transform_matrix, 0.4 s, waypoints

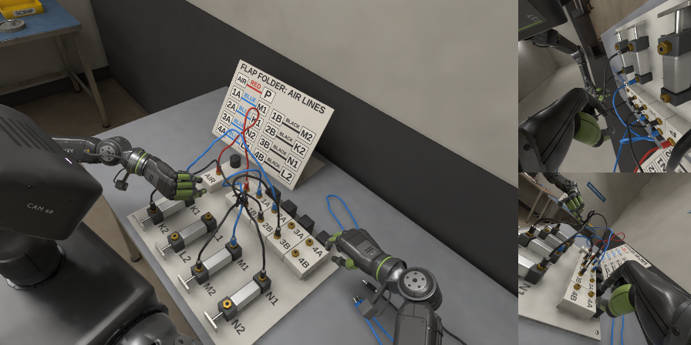R 476 -256 138, 17 44 -88, 27 84 47, 5, tips 15 32 124, 15 61 126, 6 44 74, -10 40 66, -21 39 60. L 395 102 189, 81 -47 -34, 50 86 1, 11, tips 15 -28 124, 15 -66 125, 6 -43 74, -10 -40 66, -21 -39 60. Base. Camera 15 -342 826, 58 40 -71, 61 -79 6
right matrix: -0.947 0.274 0.168 0.476 0.321 0.839 0.440 -0.256 -0.021 0.470 -0.882 0.138; gripper: 0.005; thumb: 0.015 0.032 0.124; index: 0.015 0.061 0.126; middle: 0.006 0.044 0.074; ring: -0.010 0.040 0.066; little: -0.021 0.039 0.060
left matrix: -0.293 0.505 0.812 0.395 0.182 0.863 -0.471 0.102 -0.939 0.010 -0.345 0.189; gripper: 0.011; thumb: 0.015 -0.028 0.124; index: 0.015 -0.066 0.125; middle: 0.006 -0.043 0.074; ring: -0.010 -0.040 0.066; little: -0.021 -0.039 0.060
base: 0.000 0.000 0.000

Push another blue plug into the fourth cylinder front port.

right matrix: -0.737 0.673 0.066 0.479 0.613 0.625 0.483 -0.312 0.284 0.396 -0.873 0.130; thumb: 0.015 0.032 0.125; index: 0.015 0.062 0.126
left matrix: -0.292 0.504 0.812 0.395 0.182 0.863 -0.471 0.102 -0.939 0.010 -0.344 0.189; index: 0.015 -0.065 0.125; middle: 0.006 -0.044 0.074
